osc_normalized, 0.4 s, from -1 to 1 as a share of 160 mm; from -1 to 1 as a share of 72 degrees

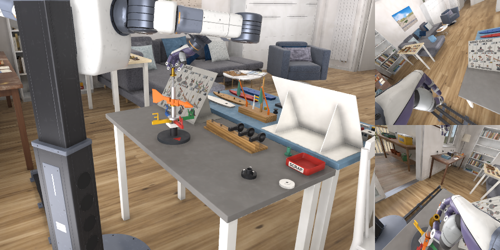R 440 -106 319, -38 11 -92, 25 97 1, 4, tips 18 33 107, 20 58 109, 7 45 63, -10 43 56, -22 42 51. L 419 402 513, 5 -13 -99, -94 -35 0, 0, tips 15 -38 125, 16 -56 126, 6 -44 74, -10 -40 66, -22 -39 59. Base. Camera -754 -812 598, 82 44 -36, 47 -88 0

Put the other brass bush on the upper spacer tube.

[0.000, -0.001, -0.033, 0.000, 0.000, 0.000, 1.00, 0.000, 0.000, 0.000, 0.000, 0.000, 0.000, 0.000, 0.000, 0.000, 0.000, 0.000, 0.000, 0.000, 0.000, 0.000, 0.000, 0.000, 0.000, 0.000, 0.000, 0.000, 0.99, 0.000, 0.000, 0.000, 0.000, 0.000, 0.000, 0.000, 0.000, 0.000, 0.000, 0.000, 0.000, 0.000, 0.000, 0.000, 0.000, 0.000, 0.000]
